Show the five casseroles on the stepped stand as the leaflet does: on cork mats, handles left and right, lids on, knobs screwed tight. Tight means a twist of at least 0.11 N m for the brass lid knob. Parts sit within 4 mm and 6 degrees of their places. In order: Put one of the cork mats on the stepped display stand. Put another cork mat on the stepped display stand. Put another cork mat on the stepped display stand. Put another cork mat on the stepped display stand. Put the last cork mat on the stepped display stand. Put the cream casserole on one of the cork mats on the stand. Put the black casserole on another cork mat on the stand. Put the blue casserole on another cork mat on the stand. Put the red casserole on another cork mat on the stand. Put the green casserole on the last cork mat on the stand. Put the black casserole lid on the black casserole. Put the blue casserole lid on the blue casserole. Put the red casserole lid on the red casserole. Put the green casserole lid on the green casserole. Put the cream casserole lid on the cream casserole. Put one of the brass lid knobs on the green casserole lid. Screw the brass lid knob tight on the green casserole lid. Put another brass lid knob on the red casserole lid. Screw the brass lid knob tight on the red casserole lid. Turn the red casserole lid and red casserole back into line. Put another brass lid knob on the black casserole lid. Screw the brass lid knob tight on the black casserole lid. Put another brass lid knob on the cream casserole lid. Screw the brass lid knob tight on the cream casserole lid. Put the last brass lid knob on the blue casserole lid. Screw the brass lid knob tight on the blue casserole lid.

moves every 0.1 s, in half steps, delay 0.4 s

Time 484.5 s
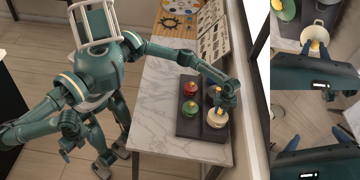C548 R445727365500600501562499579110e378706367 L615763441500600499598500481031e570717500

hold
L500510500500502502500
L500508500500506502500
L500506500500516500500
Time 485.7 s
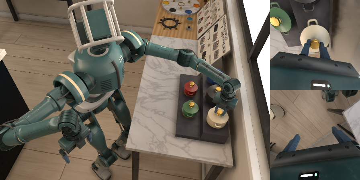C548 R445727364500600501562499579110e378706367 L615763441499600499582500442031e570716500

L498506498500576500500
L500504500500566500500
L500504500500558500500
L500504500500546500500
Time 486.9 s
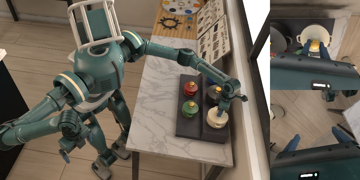C548 R445727364500600501562499579110e378706367 L616763442500600501461500408031e570715500

L502508502
L502510502
L502512502500502500500
L502514500500504500500
L502514500500506500500
L502514500500508500500e502498502
L502514502500510500500
L500514502500508500500
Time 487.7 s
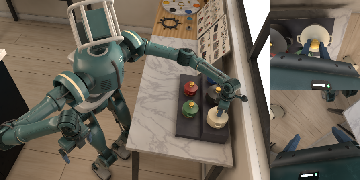C548 R445727364500600501562499579110e378706367 L616763442500600500458500409031e570715500

hold
L502514502
L502514502502502500500
hold
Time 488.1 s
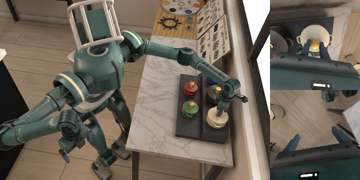C548 R445727364500600501562499579110e378706367 L616763442500600500453500411031e570714500

hold
L502516502500512502500
L502516502500522500500
L502516500502524500500
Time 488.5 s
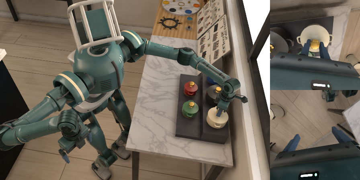C548 R445727364500600501562499579110e378706367 L616763442500600500452500412031e570714500

L502516500502522500500
L502516500502516500500
hold
hold
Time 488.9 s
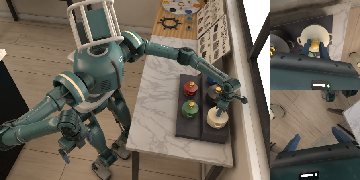C548 R445727364500600501562499579110e378706367 L616763442500600500445500417031e570715500

L500518500500502500500
hold
hold
L500514500502500502525
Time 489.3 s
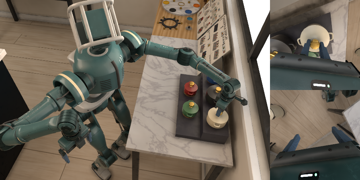C548 R445727365500600501562499579110e378706367 L616763442500600500436501423031e570714500

L502510500
L502504500
L500492500
L498492500
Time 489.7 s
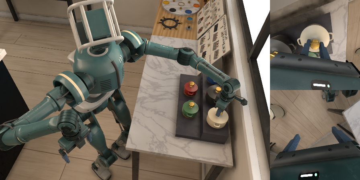C548 R445727365500600501562499579110e378706367 L616763442501600500435501424031e570715500

L500496500
hold
L500498500
hold
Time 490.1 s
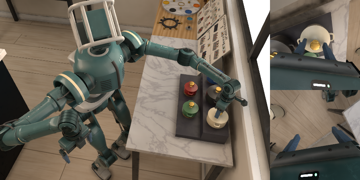C548 R445727364500600501562499579110e378706367 L616764442500600501435501424056e570715500

hold
hold
L500500500500488500500
L500500500500472500500
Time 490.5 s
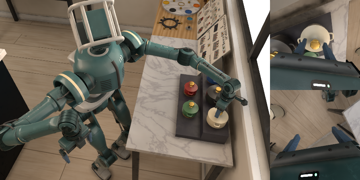C548 R445727364500600501562499579110e378706367 L616763442500600501435500424056e570714500

L500500500500444500500
L500500500500416500500
L500500502500402500500
L500500502500396500500e502498502
L500502502500394500500e502496502
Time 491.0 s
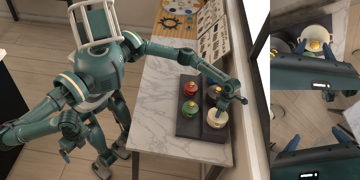C548 R445727364500600501562499579110e378706367 L616763442500600501444500417056e570715500

Re500500500 L500500500500394500500
L500502500500396500500
L498502498500402500500
L497500493500424500500
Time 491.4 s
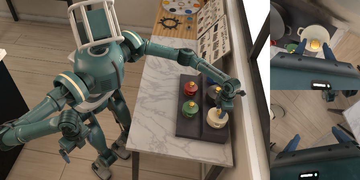C548 R445727364500600501562499579110e378706367 L616763442499600500510500400056e570715500

L498500489500452500500
L495500481500464500500
L491498472500468500500
L490498464500476500500
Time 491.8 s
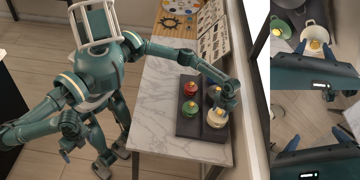C548 R445727364500600501562499579110e378706367 L615763441500600500577500436056e570716500

L491498458500482500500
L493500460500488500500
L492504466500494500500
L492508474
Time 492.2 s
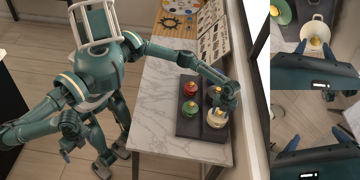C548 R445727364500600501562499579110e378706367 L614763437500600499593500464056e569716496

L495508481
L498508487500500500500
L497506491
L499504496
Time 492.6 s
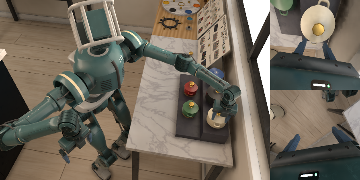C548 R445727364500600501562499579110e378706367 L612763428499600500596501473056e565715486

L500504500
hold
hold
hold
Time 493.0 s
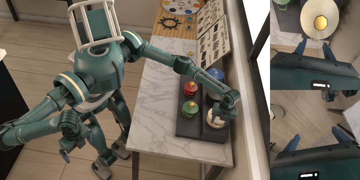C548 R445727364500600501562499579110e378706367 L611765425499600500596501473056e563715482

L500508502
L499516504
L499522504
L498524502
L498518498
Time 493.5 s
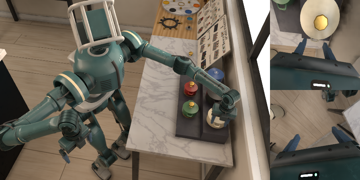C548 R445727364500600501562499579110e378706367 L611765425499600500596501473056e563715482

L498510498
L498506498
L500506500
L498506500
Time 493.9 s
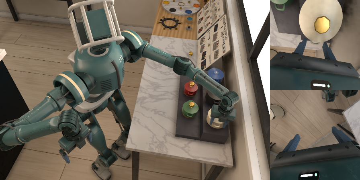C548 R445727364500600501562499579110e378706367 L611769426499600500596501473056e564717484

hold
hold
hold
hold
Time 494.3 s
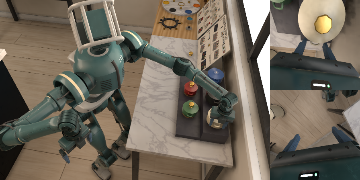C548 R445727364500600501562499579110e378706367 L610771425499600500596501473056e563718483

L500500500500500500493
hold
L500500500500500500493
L500500500500500500493
L500500500500500500493
L500500500500500500493
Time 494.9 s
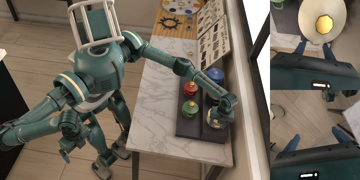C548 R445727364500600501562499579110e378706367 L610772425499600500596501473052e563719484

L500500500500500500493
L500500500500500500493
hold
L500500500500500500493
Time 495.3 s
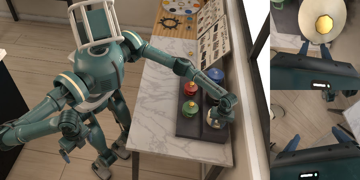C548 R445727364500600501562499579110e378706367 L610772425499600500596501473038e563719484

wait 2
L500500500500498500500
L502500498500496500500
L504500499500494500500
L506500499500492500500
L506500499500492500500
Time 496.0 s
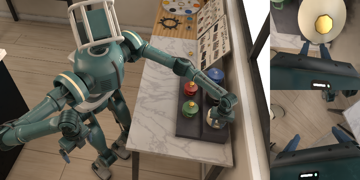C548 R445727364500600501562499579110e378706367 L610772425499600499596501473035e563719484

L505500497500492500500
L505500497500492500500
L504500499500492500500
L504500499
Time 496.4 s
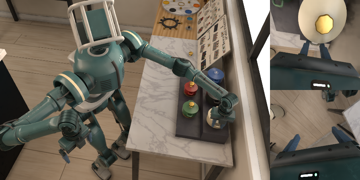C548 R445727364500600501562499579110e378706367 L611772425499600499598501478034e563718482

L504500499500498498500
hold
L502500500500498500500
hold
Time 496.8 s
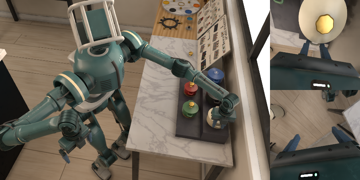C548 R445727364500600501562499579110e378706367 L612772425499600499599501484034e561717480

L502500500500500500500
hold
hold
L500500500500500500522
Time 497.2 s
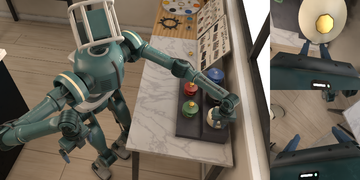C548 R445727364500600501562499579110e378706367 L612772424499600500599501485034e561717479

hold
hold
hold
L500500500
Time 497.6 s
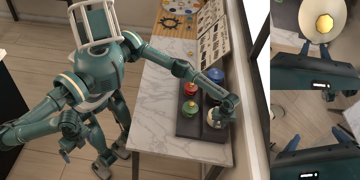C548 R445727364500600501562499579110e378706367 L612772424499600500599501485035e561717478

hold
L500498500
L498486500
L498474500
L498460500
L498450502
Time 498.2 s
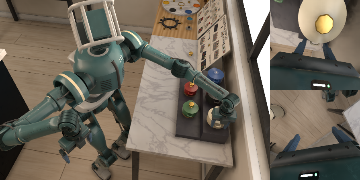C548 R445727364500600501562499579110e378706367 L612772424499600500599501485056e561717478

L499442504
L502444513500498500500
Re500502500 L503450529500492500500e523478542
L504458547500488500500
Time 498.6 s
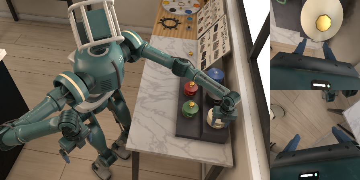C548 R445727364500600501562499579110e378706367 L612766424499600499599501485056e561714479

L502472557500486500500
L502486557500484502500
L504492549500486502500
L502494537500490500500
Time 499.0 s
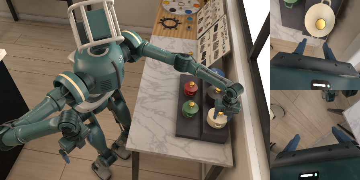C548 R445728364500600501562499579110e378706367 L612754427500600499599500488056e564709484

L500496522500494500500
L498498512
L499500504
hold
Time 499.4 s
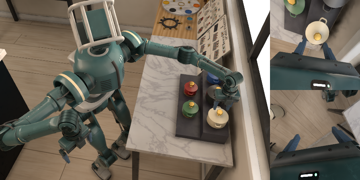C548 R445727364500600501562499579110e378706367 L613750439500600499600500499056e570710499

L500500500
hold
hold
L500500512500496500500
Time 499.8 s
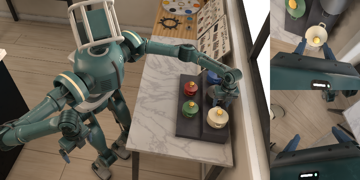C548 R445727364500600501562499579110e378706367 L613749443500600499600500501056e571711503

L498500526500492500500
L497500542500488500500
L495498556500484500500
L492500570500480502500
L492502580500478502500
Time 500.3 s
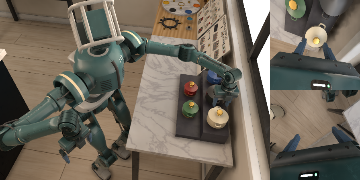C548 R445727364500600501562499579110e378706367 L613749444500600499600500503056e571711504

L491500588502476500500
L489498591500474500500e493502588
Re500498500 L488500593500472500500e485500591
L490502594500474502500e482500584
